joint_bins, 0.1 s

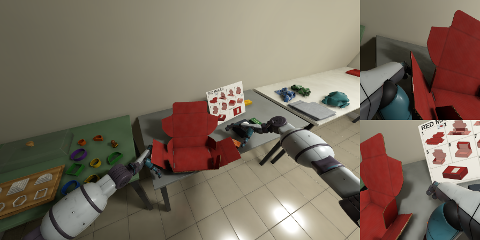R joints 46 51 -32 69 109 -71 -13, 677 -380 873, -39 65 -65, 91 39 -16, 119, tips 18 -6 153, 30 159 131, 6 161 132. L joints 12 46 -30 117 29 -28 76, 548 119 825, 14 -78 -60, -98 -22 5, 119, tips 21 45 130, 30 -160 130, 6 -161 132. Torso joints 531. Base. Head 0 42. Camera 158 0 1514, 74 0 -67, 0 -100 0

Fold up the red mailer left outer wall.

128 125 129 124 131 127 128 255 128 128 128 128 128 128 128 128 128 128 128 128 128 128 128 128 255 128 128 128 128 128 128 128 128 128 128 128 128 128 128 128
